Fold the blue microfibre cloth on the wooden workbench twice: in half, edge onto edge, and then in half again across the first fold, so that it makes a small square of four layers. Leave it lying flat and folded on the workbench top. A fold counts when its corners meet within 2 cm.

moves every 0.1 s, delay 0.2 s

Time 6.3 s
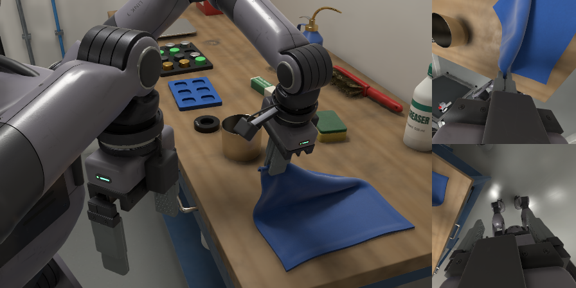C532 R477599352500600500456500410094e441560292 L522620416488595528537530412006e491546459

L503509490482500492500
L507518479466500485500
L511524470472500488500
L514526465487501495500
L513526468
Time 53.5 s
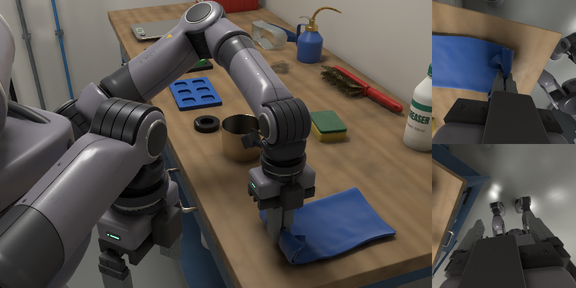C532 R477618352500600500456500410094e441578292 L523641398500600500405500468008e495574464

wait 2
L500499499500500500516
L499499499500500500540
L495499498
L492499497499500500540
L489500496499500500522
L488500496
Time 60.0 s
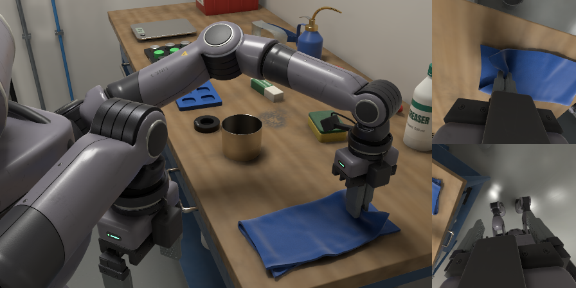C532 R477618352500600500456499410094e441578292 L558638410500600500407500464006e502580456

L475473490
L468475487
L468479486499500500500
L473484488
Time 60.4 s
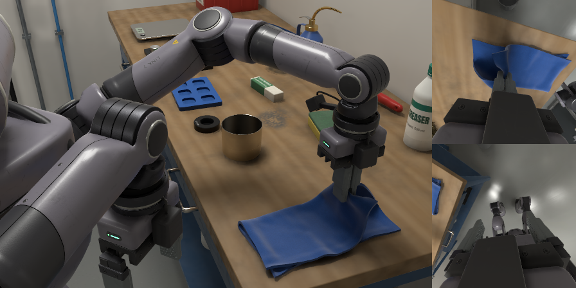C532 R477618352500600500456499410094e441578292 L548627406501600501407501464006e497574459

L484492494
L494497498
hold
hold
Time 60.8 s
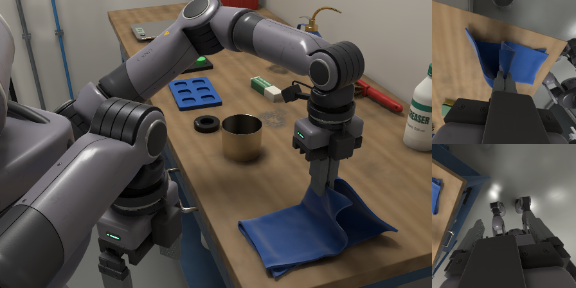C532 R477618352500600500456500410094e441578292 L540623403501600500407500464006e495571461

hold
hold
hold
hold
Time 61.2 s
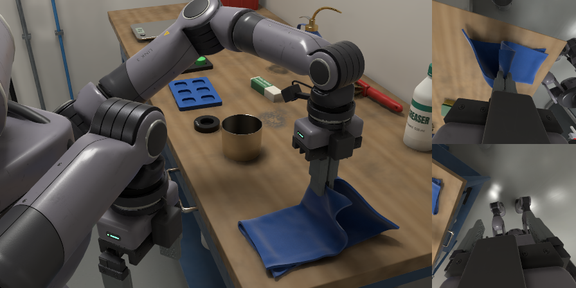C532 R477618352500600500456499410094e441578292 L540623403500600500407500464006e495571460

hold
hold
hold
hold
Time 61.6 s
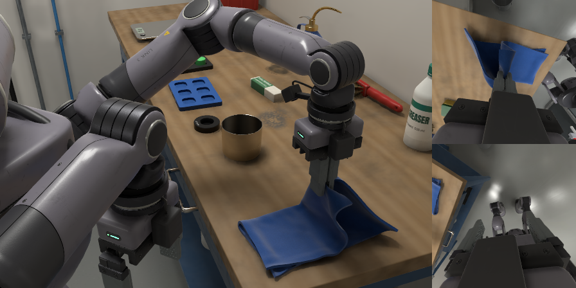C532 R477618352500600500456500410094e441578292 L540623403500600500407500464006e495571460

hold
hold
hold
hold
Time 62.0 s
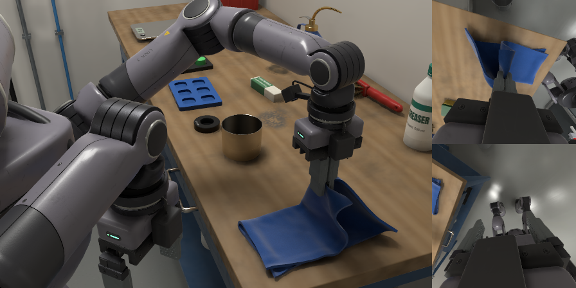C532 R477618352500600500456500410094e441578292 L540623403500600500407500464006e495571460

hold
L492506496
L484513492
L475518489
L470521487
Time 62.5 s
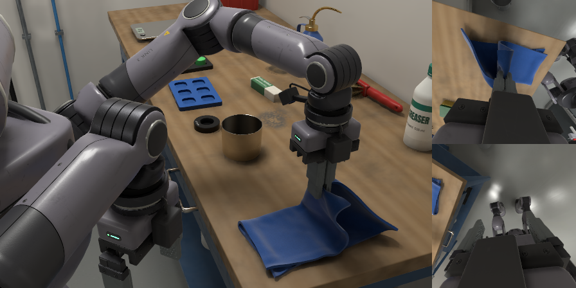C532 R477618352500600500456500410094e441578292 L537625402500600500407500464006e495571461

L473521489e501505505
L481518492
L486517494
L488516495
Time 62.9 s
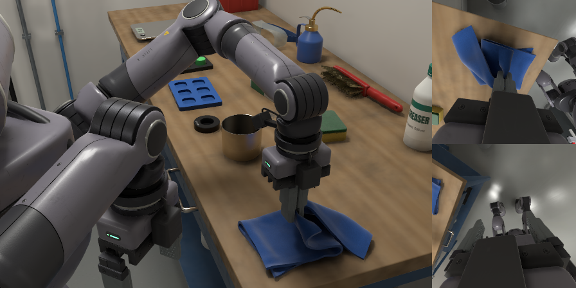C532 R477618352500600500456500410094e441578292 L526634398500600500407501463006e495573463

L491512497
L494508498
L497505499
hold
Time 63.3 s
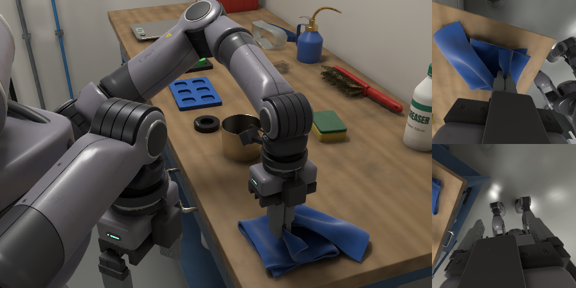C532 R477618352500600500456499410094e441578292 L522639396500600500407500463006e495573463

hold
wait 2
L504493502
L509486504
L515481506
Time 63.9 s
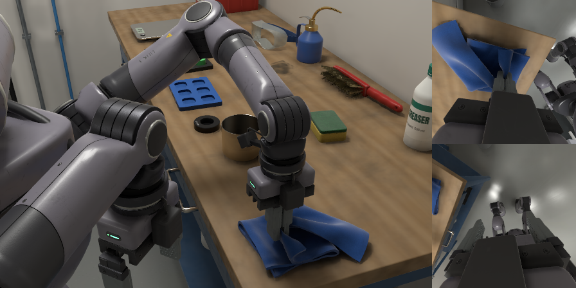C532 R477618352500600500456500410094e441578292 L523639396500600500407500463006e495573463

L519479508
L523479510
L526480511
L529484512
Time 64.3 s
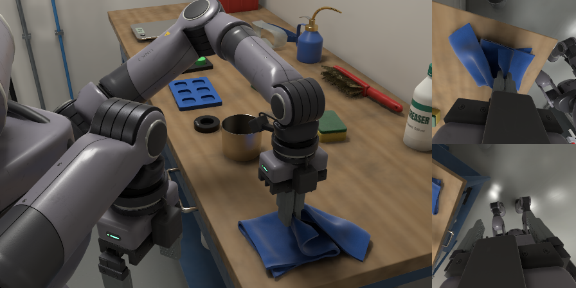C532 R477618352500600500456500410094e441578292 L531630399500600500407500464006e495572463

L532490513
L534500515
L535509516
L532516514501500500500
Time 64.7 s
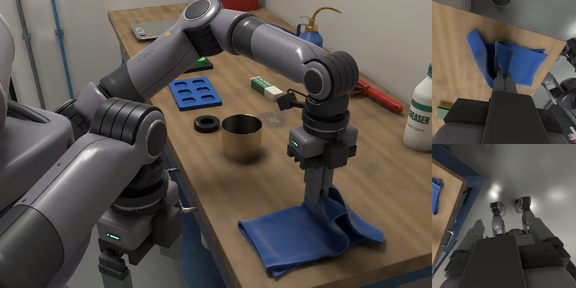C532 R477618352500600500456500410094e441578292 L542625404500600500407500464006e497573460

L528520512
L522520510
L516518508
L512517505
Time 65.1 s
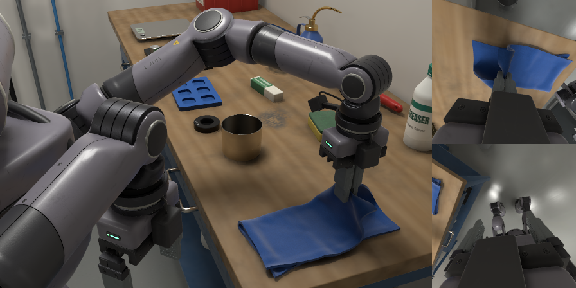C532 R477618352500600500456500410094e441578292 L555632409499600500407499464006e501577456

L510516504
L508512503
L505508502
L502504501
